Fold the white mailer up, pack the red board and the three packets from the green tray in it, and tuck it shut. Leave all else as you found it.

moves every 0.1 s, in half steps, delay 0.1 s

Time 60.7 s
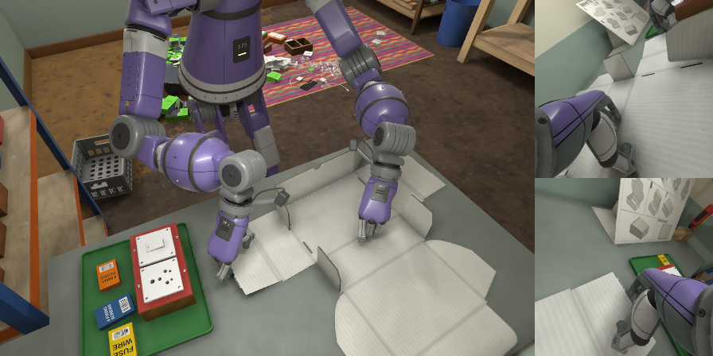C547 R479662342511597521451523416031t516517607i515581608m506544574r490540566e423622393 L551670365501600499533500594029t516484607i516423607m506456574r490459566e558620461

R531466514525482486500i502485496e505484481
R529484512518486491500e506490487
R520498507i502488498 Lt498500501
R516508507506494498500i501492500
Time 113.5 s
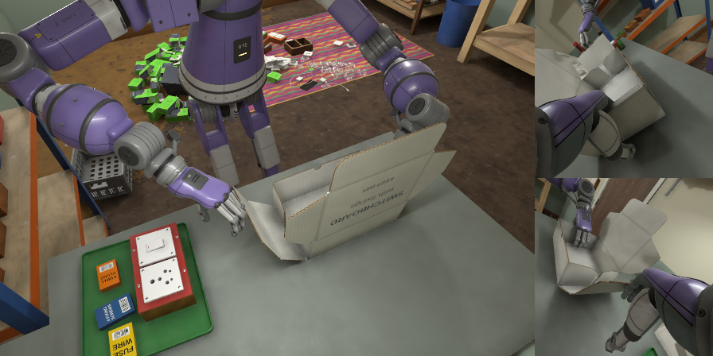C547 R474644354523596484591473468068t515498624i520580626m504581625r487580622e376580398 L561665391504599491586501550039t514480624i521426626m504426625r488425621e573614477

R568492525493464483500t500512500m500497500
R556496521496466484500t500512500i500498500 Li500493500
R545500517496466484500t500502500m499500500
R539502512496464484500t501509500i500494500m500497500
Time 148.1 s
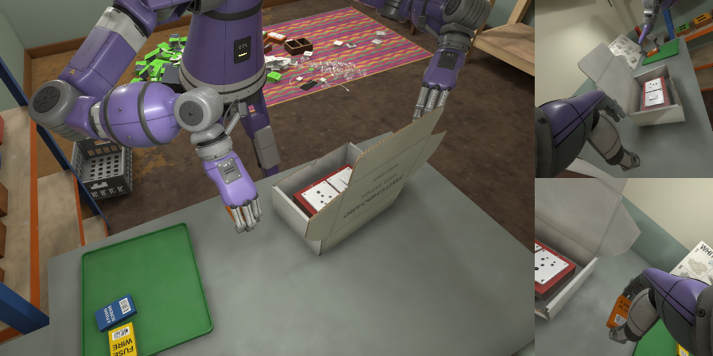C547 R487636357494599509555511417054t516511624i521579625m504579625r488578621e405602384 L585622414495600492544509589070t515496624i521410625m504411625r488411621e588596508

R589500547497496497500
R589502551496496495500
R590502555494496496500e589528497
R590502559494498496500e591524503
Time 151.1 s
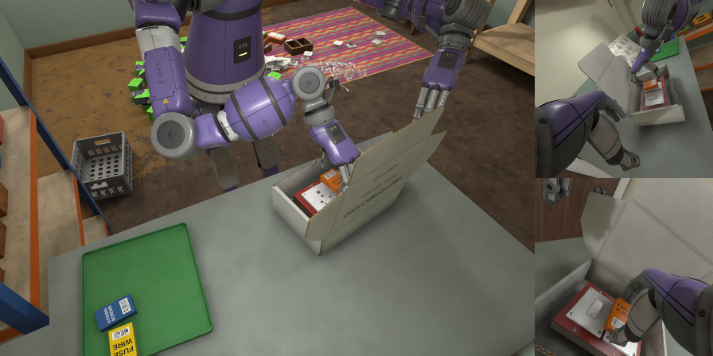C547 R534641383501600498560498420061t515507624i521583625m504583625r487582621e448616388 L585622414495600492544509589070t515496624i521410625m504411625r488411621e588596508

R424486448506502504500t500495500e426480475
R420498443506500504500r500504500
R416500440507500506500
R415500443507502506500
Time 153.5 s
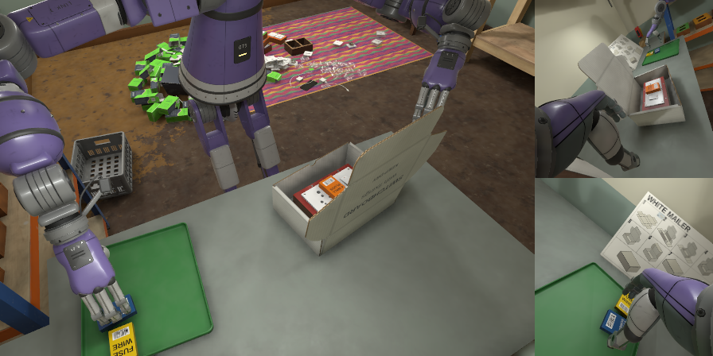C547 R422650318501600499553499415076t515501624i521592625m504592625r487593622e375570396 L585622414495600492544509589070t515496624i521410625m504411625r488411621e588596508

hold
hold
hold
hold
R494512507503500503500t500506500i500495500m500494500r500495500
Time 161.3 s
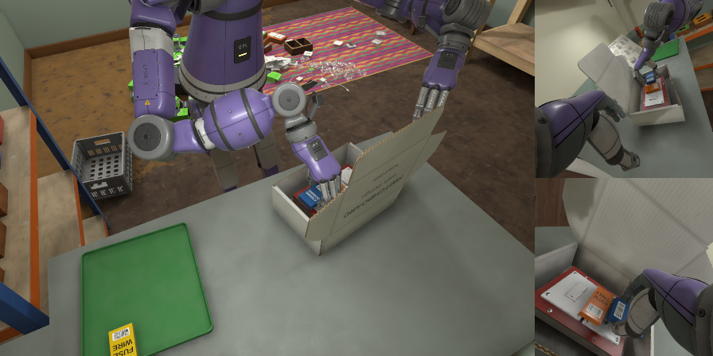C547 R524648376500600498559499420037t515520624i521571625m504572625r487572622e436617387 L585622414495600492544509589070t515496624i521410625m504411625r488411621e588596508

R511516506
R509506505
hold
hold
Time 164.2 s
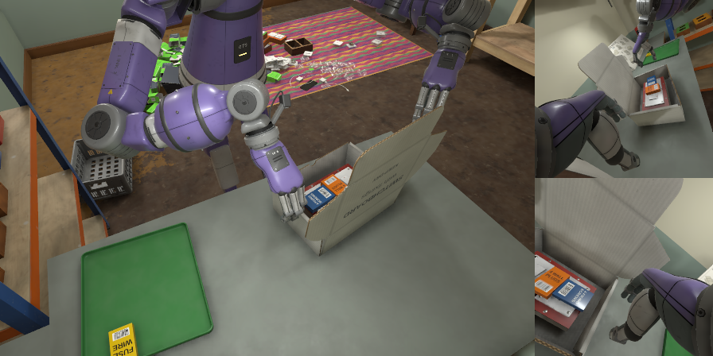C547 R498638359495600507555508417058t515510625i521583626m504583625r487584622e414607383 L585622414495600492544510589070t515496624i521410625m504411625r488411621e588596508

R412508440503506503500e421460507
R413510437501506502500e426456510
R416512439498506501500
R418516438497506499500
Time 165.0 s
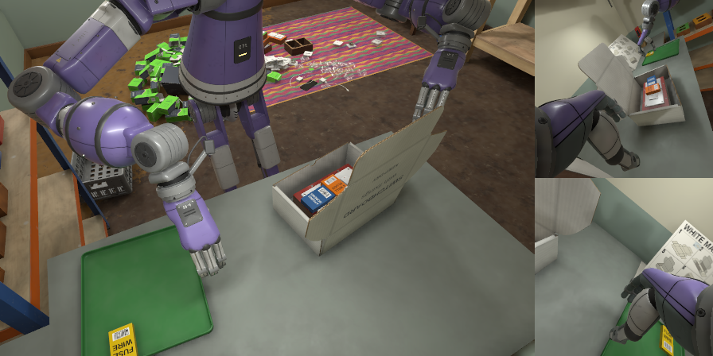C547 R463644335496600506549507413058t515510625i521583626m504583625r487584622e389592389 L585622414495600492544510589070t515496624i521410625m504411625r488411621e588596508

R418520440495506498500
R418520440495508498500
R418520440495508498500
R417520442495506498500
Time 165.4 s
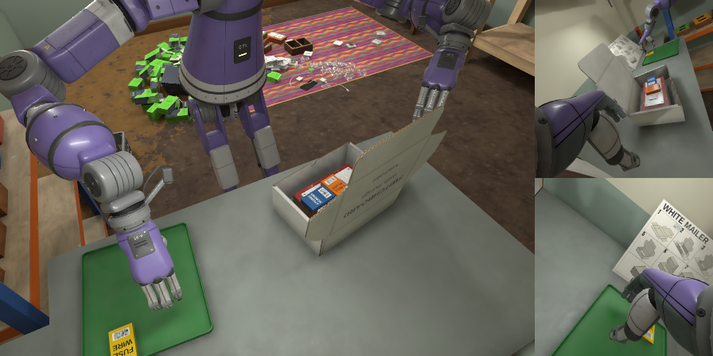C547 R444649320499600503544503410058t515510625i521583626m504583625r487584622e382585393 L585622414495600492544510589070t515496624i521410625m504411625r488411621e588596508

R414520439495506498500
R418520440495506498500
R436516452495506498500
R472508477
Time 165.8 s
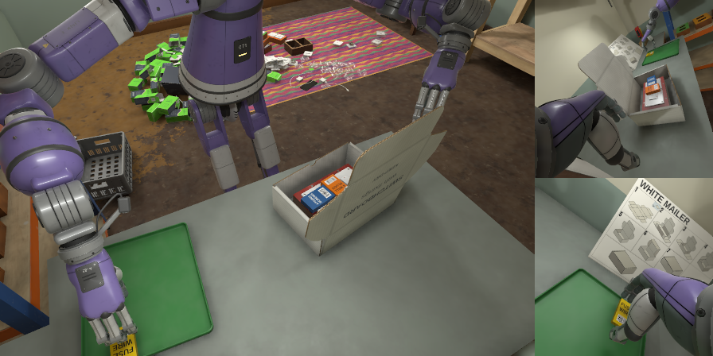C547 R428653309500600500541500409058t515510625i521583626m504583625r487584622e381585393 L585622414495600492544509589070t515496624i521410625m504411625r488411621e588596508

hold
hold
hold
hold
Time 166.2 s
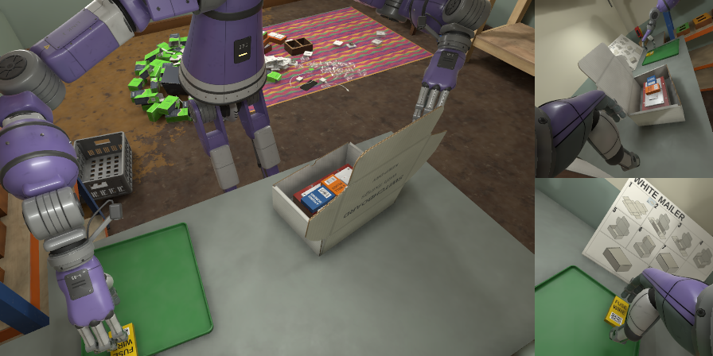C547 R426653307501600499540499408058t515510625i521583626m504583625r487584622e382586393 L585622414495600492544509589070t515496624i521410625m504411625r488411621e588596508

R497510499505500502500t500498500i500502500m500503500r500502500
R496518500510500505500t500492500i500508500m500508500r500508500
R496522501513500506500t500490500i500510500m500511500r500510500
R496522501511500506500
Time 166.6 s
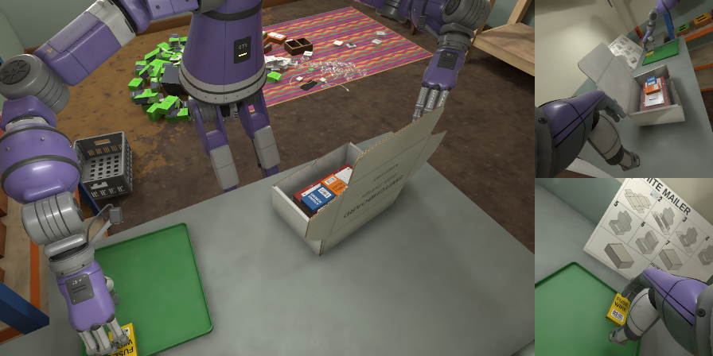C547 R425656307498600505540505408071t515504625i521590626m503590626r487591622e384588391 L585622414495600492544509589070t515496624i521410625m504411625r488411621e588596508

R498522501509500505500
R497520499506500504500
R497522499
R498520501
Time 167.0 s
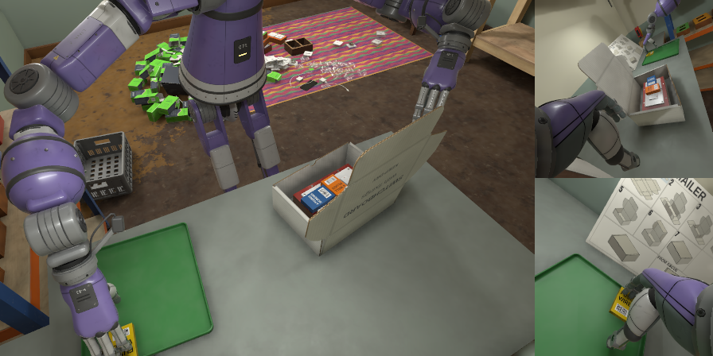C547 R425661307495599510540511409079t515500625i521594626m503594625r487594622e387592390 L585622414495600492544509589070t515496624i521410625m504411625r488411621e588596508

R495516510
R493512520
R489512526m501499501
R487512527504500500500m501496501
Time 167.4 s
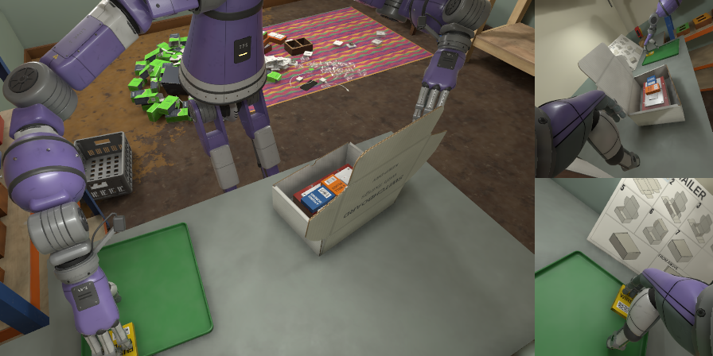C547 R424661310496600508540509409081t515500625i521594626m504597625r487594622e385590392 L585622414495600492544509589070t515496624i521410625m504411625r488411621e588596508

R488510529
R489510528m500494501
R493510520
R496508512m500493501
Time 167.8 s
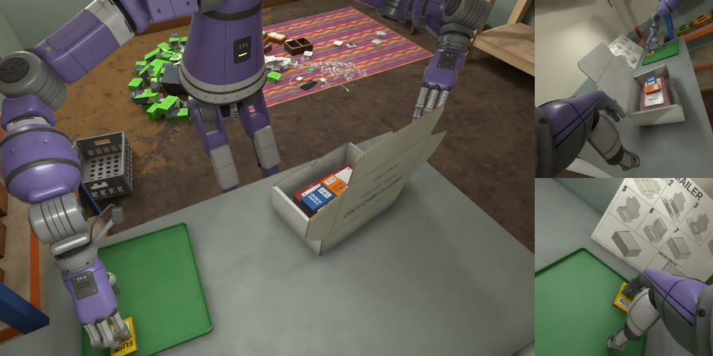C547 R422661314496600508540509409081t515500625i521594626m504597625r487594622e382587394 L585622414495600492544509589070t515496624i521410625m504411625r488411621e588596508

R498496507
R500486500503500501500m500495501
R515490473490500495500m500498501
R530502450479500491500m500502500e523528489
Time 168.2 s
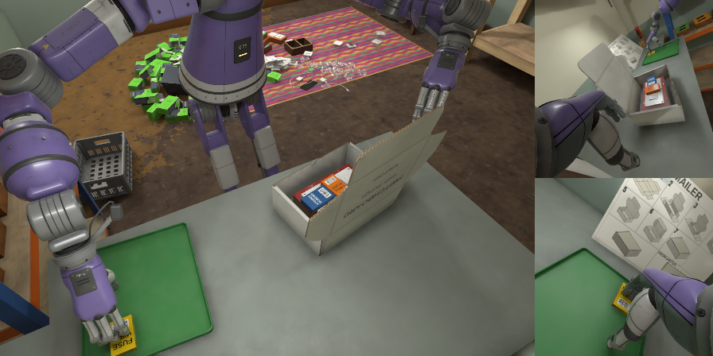C547 R423660312497600505540506408077t515500625i521594626m504590626r487594622e381587394 L585622414495600492544509589070t515496624i521410625m504411625r488411621e588596508

R524510463484500493500m500504500
Rm500503499
hold
hold
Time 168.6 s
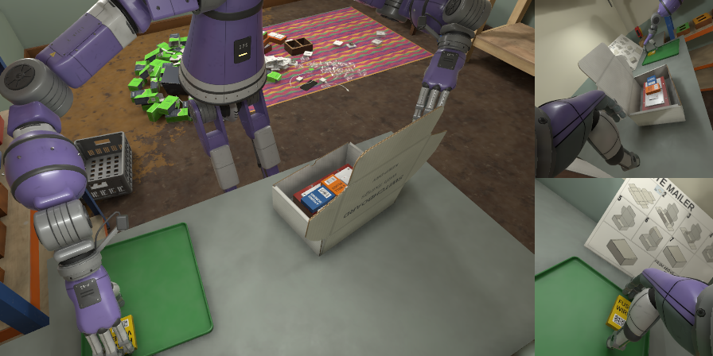C547 R426661307500600499540499408079t515500625i521594626m504593626r487594622e384590392 L585622414495600492544509589070t515496624i521410625m504411625r488411621e588596508

R502504493500502500500
R504510488500504500500
R503514492
R501516497
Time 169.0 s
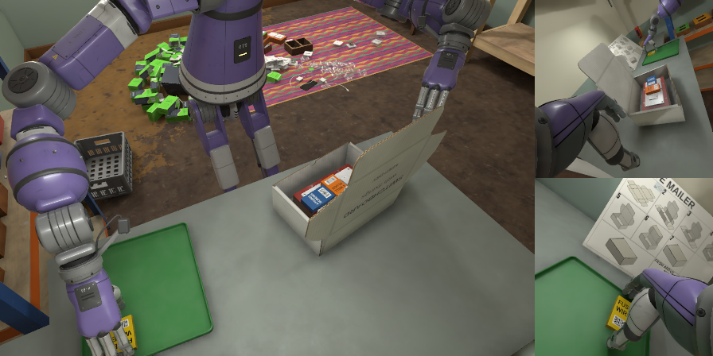C547 R427663306500600499538499408079t515500625i521594626m504594625r487594622e386592392 L585622414495600492544509589070t515496624i521410625m504411625r488411621e588596508

R499516498
R499516498
hold
R500504500
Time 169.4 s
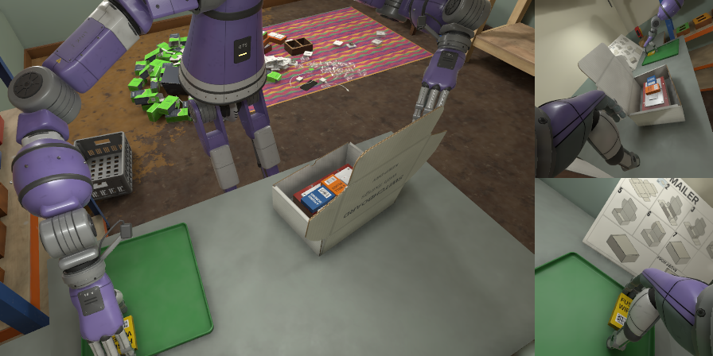C547 R426665305500600499538499408078t515500625i521594626m504593625r487594622e387593392 L585622414495600492544509589070t515496624i521410625m504411625r488411621e588596508

hold
Rm500502501
Rt500501500i500499500m500497501r501498500
Rt500504500i500497500m500495500r501495500
hold
Ri500497500m500495500r500495500
Rt500504500i500497500m500495500r500495500
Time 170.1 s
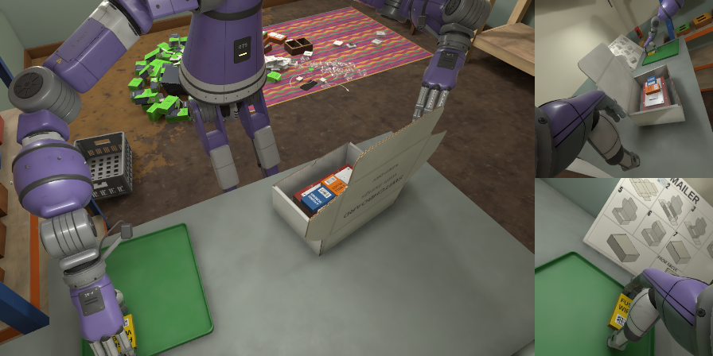C547 R426665305500600499538499408073t515502625i521591626m504588625r488589622e387593392 L585622414495600492544509589070t515496624i521410625m504411625r488411621e588596508

Rt500504500i500497500m500495500
Rt500504500i500496500m500495500r500495500
Rt500505500m500495500r500495500
Ri500496500m500495500r500495500
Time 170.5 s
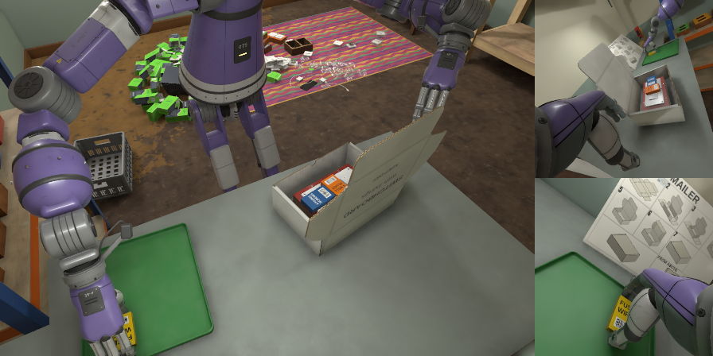C547 R426665305500600499538499408067t515504624i521587626m504583625r488584622e387593392 L585622414495600492544509589070t515496624i521410625m504411625r488411621e588596508

Rt500501500i500496500m500499500r500495500
Ri500496500r500499500
Ri500496500m500501500
Ri500496500r500501500
Ri500496500
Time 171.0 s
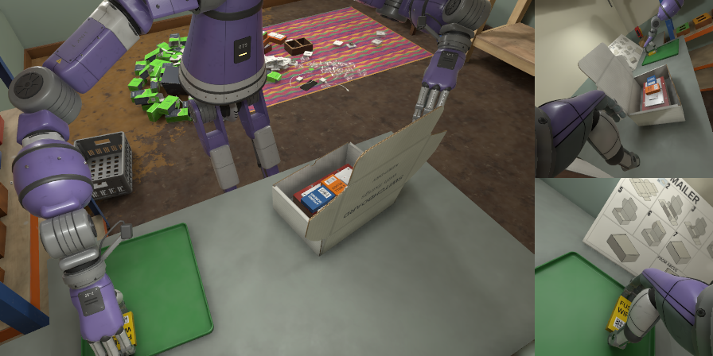C547 R426665305500600499538499408063t515504624i521582626m504582625r488582622e387593392 L585622414495600492544509589070t515496624i521410625m504411625r488411621e588596508

Rt500505501i500499500m500498500r500499500
Rt501515500i500494499m500496499
Rt501524499i500489499m500493499r500497499
Rt501526497i500488498r500497499
Ri500488499m500493499r500496499
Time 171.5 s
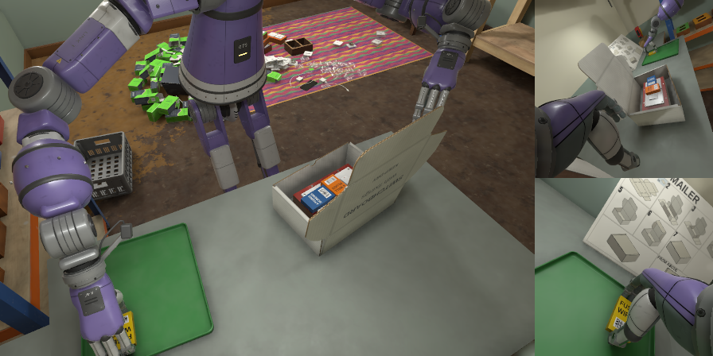C547 R426665305500600499538499408060t515505625i521580625m504581625r488581622e387593392 L585622414495600492544509589070t515496624i521410625m504411625r488411621e588596508

Rt501526497i499487498
Rm500492498
Rm500492499
hold
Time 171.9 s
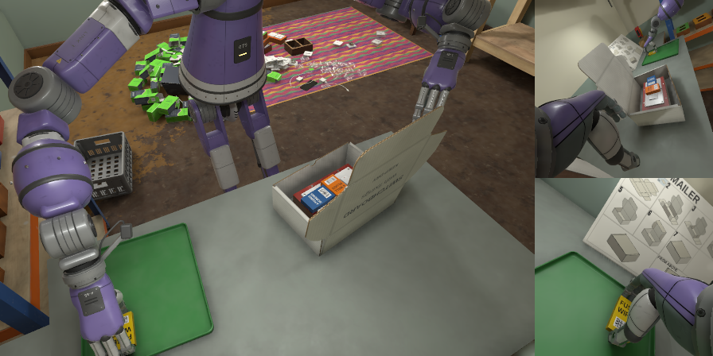C547 R426665305500600499538499408060t515506624i520580625m504581625r488581621e387593392 L585622414495600492544509589070t515496624i521410625m504411625r488411621e588596508

R500496500
R500468500
R501434502
R507414508
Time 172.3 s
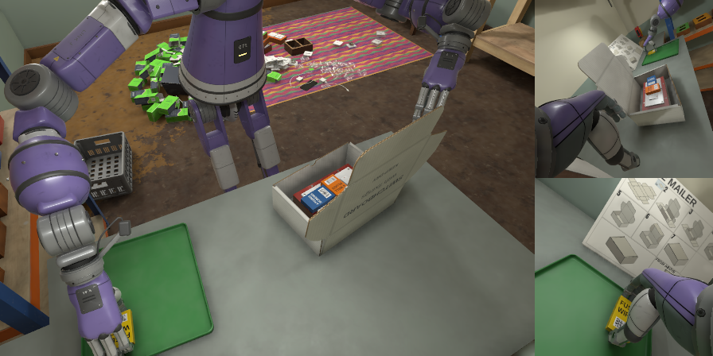C547 R426659305500600498538499408060t516506624i520581625m504581625r488581621e384589392 L585622414495600492544509589070t515496624i521410625m504411625r488411621e588596508

R518418519502498499500
R541438533503496501500
R567464549504496500500t499525497r500497500
R584480560505494502500
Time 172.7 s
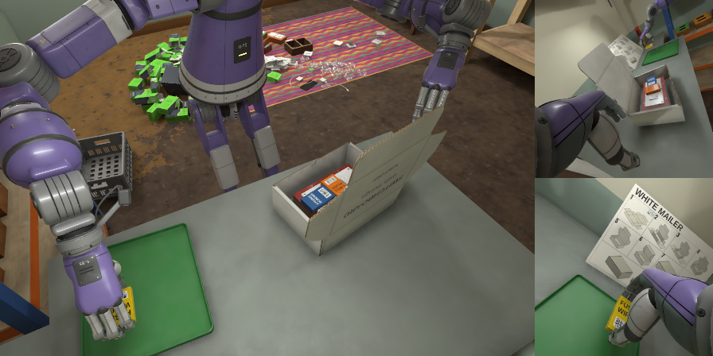C547 R435645312499600500540500408060t516506624i520580625m504581625r487581621e381582393 L585622414495600492544509589070t515496624i521410625m504411625r488411621e588596508

R593486567505492502500
R591488567505492502500
R589488568507494502500
R586486567505494502500
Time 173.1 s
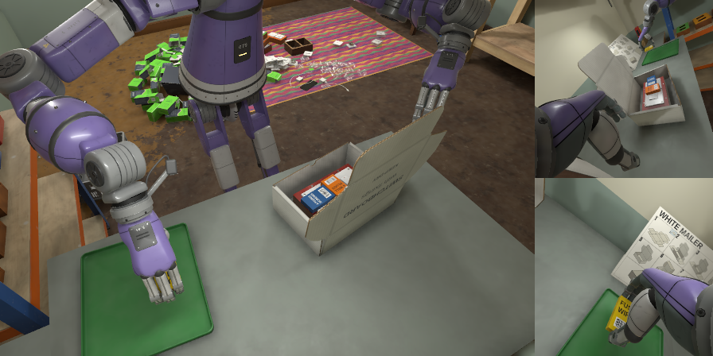C547 R454642327497600503544504411060t515506624i520580625m504581625r487581621e384586391 L585622414495600492544509589070t515496624i521410625m504411625r488411621e588596508

R588486571505492502500
R587486569505492502500
R591488567507492502500e555540476
R593488567505492502500e565540474
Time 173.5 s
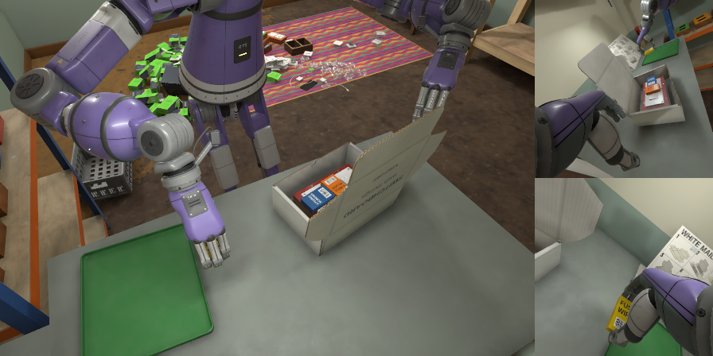C547 R473639342495600507549508413060t515506624i520580625m504581625r487581621e393595387 L585622414495600492544509589070t515496624i521410625m504411625r488411621e588596508

R592488565503494503500
R590490566503494501500
R589494562502494499500
R591498561500494500500
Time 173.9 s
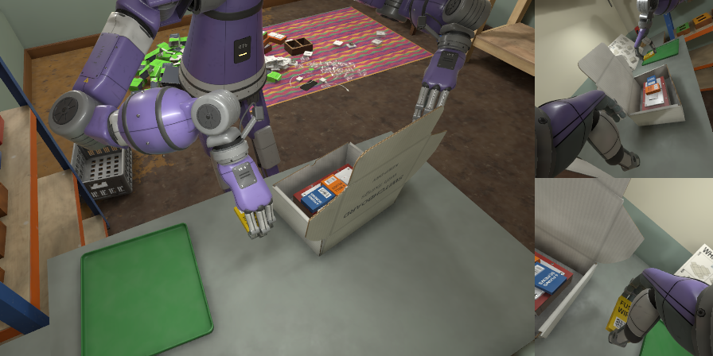C547 R493637356494599508553510416060t515506624i520580625m504581625r487581621e409604383 L585622414495600492544509589070t515496624i521410625m504411625r488411621e588596508

R595502561497494499500
R593504562497496497500
R592506565496496495500e589526504
R589504562494496496500e588520506
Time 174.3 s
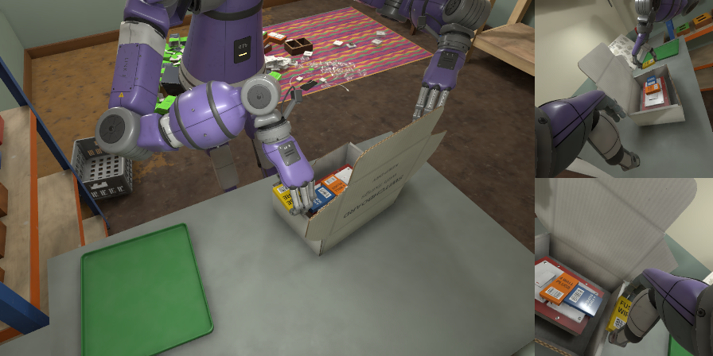C547 R511638367495600506556508417060t515506624i520580625m504581625r487581621e424610382 L585622414495600492544509589070t515496624i521410625m504411625r488411621e588596508

R591502563494496496500e593518513
R596500563494496496500e595516518
R593502562494496496500e592510522
R588508560494496496500
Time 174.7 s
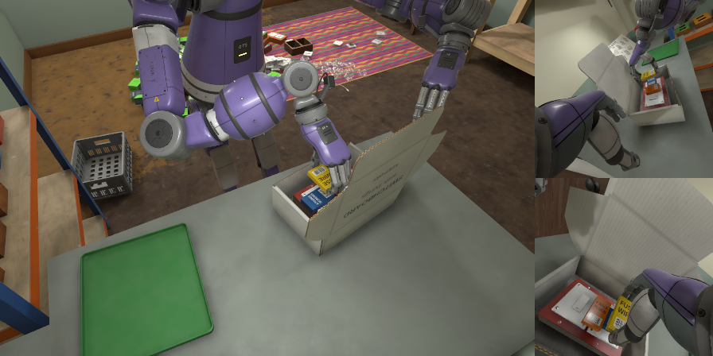C547 R533638382498600501558502419060t515506624i520580625m504581625r487581621e449614386 L585622414495600492544509589070t515496624i521410625m504411625r488411621e588596508

R578514555496496495500
R553536537496498495500
R528560517
R509558505
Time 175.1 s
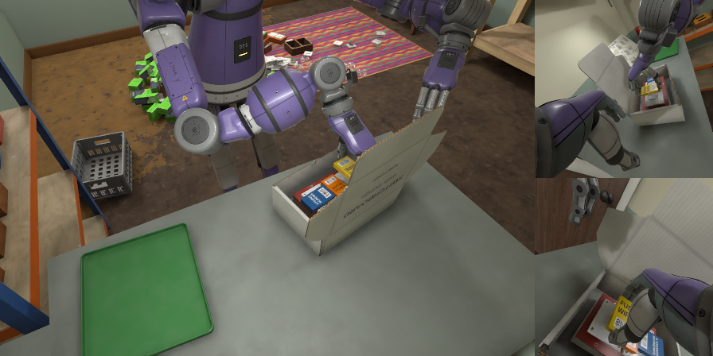C547 R545646390500600498559499420060t515506624i520580625m504581625r487581621e459617392 L585622414495600492544509589070t515496624i521410625m504411625r488411621e588596508

R500540500
R499522498
hold
hold
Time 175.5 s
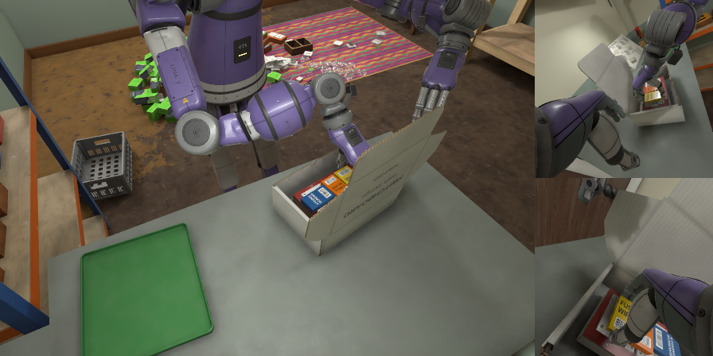C547 R546651390500600498559498420060t515506624i520580625m504581625r487581621e458619394 L585622414495600492544509589070t515496624i521410625m504411625r488411621e588596508

R498500501t500519499i501490499m500494499r500497500 L500460496496500500500t500502500i500498500m500498500r500497500
R499496498t500506500i500497500m500498500r500499500 L502416493491498499500t500505500i500495500m500495500r500495500
R499494498t500499500i500501500m500501500r500501500 L503394490490498497500
R499486498t500499500 L500398489490498497500
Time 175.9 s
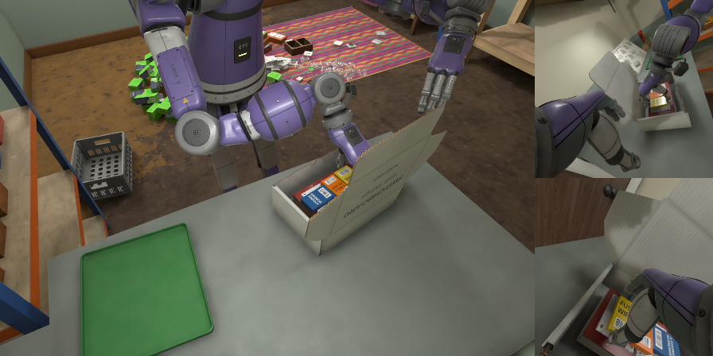C547 R546651390500600498559498420061t515505624i521581625m504581626r487581622e458619394 L585610413496599488543513589076t515499624i521407626m504408625r488407621e589594507

R495452498500498500500t500499500i500502500m500502500r500502500e503480481 L495406481492496497500
R486422492497494499500t500498500i500502500m500503500r500503500e499468470 L486416469
R459428473494486496500t500495500i500508500m500507500r500508500 L471430449504494499500
R433462455491476495500t500492500i500512500m500512500r500512500 L460450432511490500500
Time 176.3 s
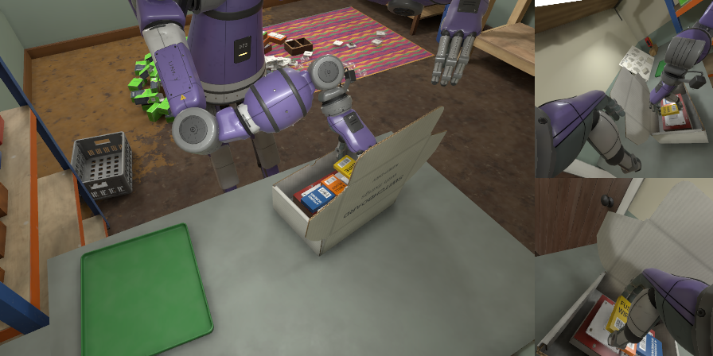C547 R542638388502600496563495423068t515502624i520585625m504585626r487585622e455614388 L583589406498599485541515590080t515501624i521406625m504406625r488406621e592587495

R416478445489470494500t500495500 L451456420515488500500
R411482443488468492500t500499500r500506500 L447460415517488500500
R406484442486468492500t500502500e353462476 L444470417517490500500
R409486443488468492500e353450487 L441482422513492499500
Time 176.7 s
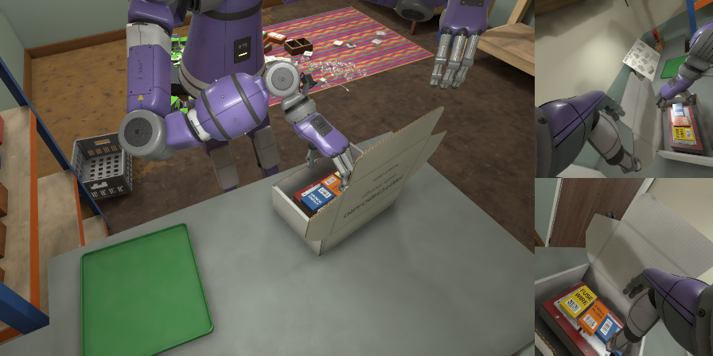C547 R523634375509599488579485441082t515498624i520595625m504595626r487595622e427609382 L571581389499600497533503594080t515501624i521406625m504406625r488406621e588579470

R412488444488468492500e358440500 L435496427
R414488446488468492500e367430511 L435504438500498500500
R419488446486468491500e381422519 L457504461
R428488447486468491500
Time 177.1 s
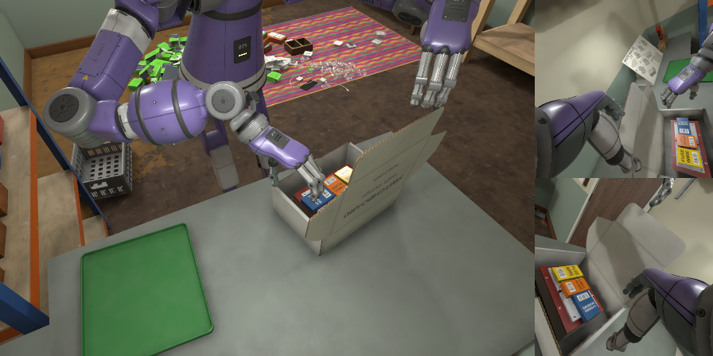C547 R505631363519596481590475463081t515498624i520595625m504595626r487595622e399595383 L559581376499600500531500595080t515501624i521406625m504406625r488406621e582576457

R443490454486468491500
R461492460484470491500 L503502501
R475494463481470490500
R485496467481470490500
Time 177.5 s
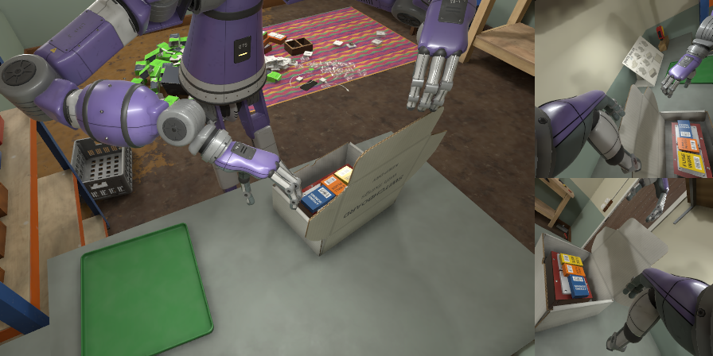C547 R496629354531592475593466488081t515498624i520595625m504595626r487595622e387583387 L559581376499600499531501595080t515501624i521406625m504406625r488406621e582576457

R489500472482470492500
R492502473480472493500
R492500473480472493500e500518504
R492500473480470493500
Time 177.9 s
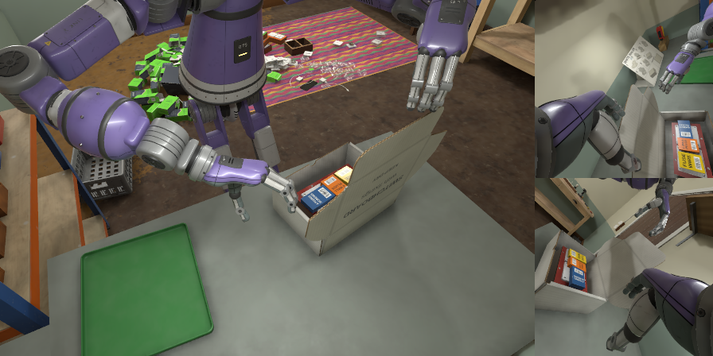C547 R494628348540587470592461510081t515498624i520595625m504595626r487595622e387581387 L559581376499600499531501595080t515501624i521406625m504406625r488406621e582576457

R492500473479470491500
R492498473479468489500
R492500473479468491500
R491500471479470491500
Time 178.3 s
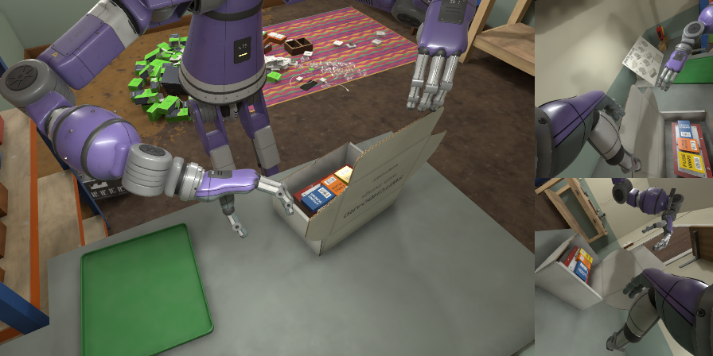C547 R493628342554578469582459540081t515498624i520595625m504595626r487595622e389590388 L559581376499600499531501595080t515501624i521406625m504406625r488406621e582577457

R491500471479470491500
R493500471479470491500
R493498471479470491500
R492498469480470493500
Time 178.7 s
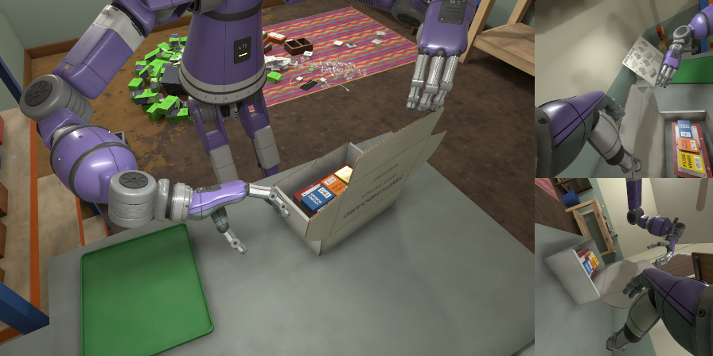C547 R491627336565570471569461560081t515498624i520595625m504595626r487595622e394595386 L559581376499600499531501595080t515501624i521406625m504406625r488406621e582577457

R490498469480472493500
R491500471480472493500
R493500481487480494500
hold
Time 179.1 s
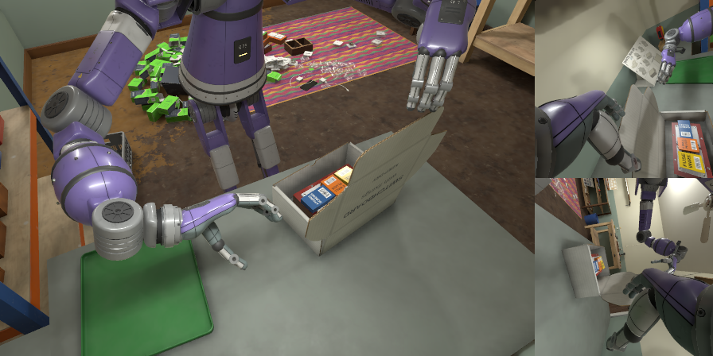C547 R490627330576561477551467579081t515498624i520595625m504595626r487595622e405598381 L559581376499600499531501595080t515501624i521406625m504406625r488406621e582577457

hold
hold
hold
Re505506502
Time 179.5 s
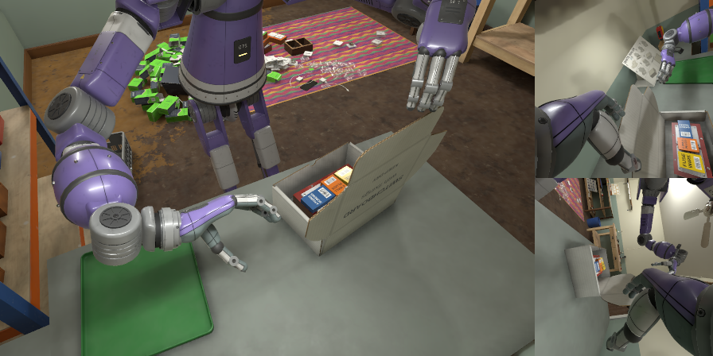C547 R489627330576561477551467580081t515498624i520595625m504595626r487595622e406598381 L559581376499600499531501595080t515501624i521406625m504406625r488406621e582577457

R502500499498500501500e514522508
Re521534511
Re523538510
Re526536511
